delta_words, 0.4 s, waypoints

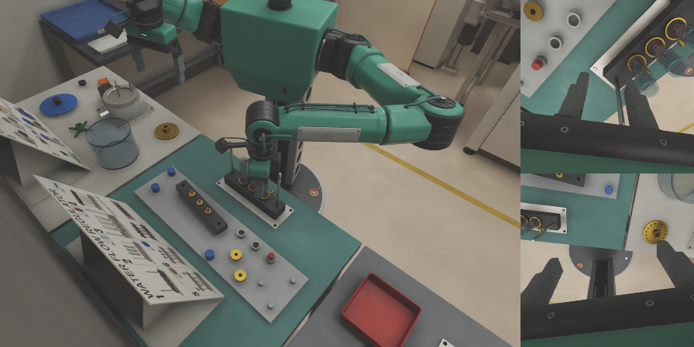R -240 467 741, 0 100 0, -91 0 42, 110. L 14 666 544, 0 100 1, 14 -1 99, 42. Camera 826, 2 75 66, 100 -2 0

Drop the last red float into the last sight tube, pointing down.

R right 0 tipaway 0 L right 18 down 41 near 78 tipnear 1 ccw 33
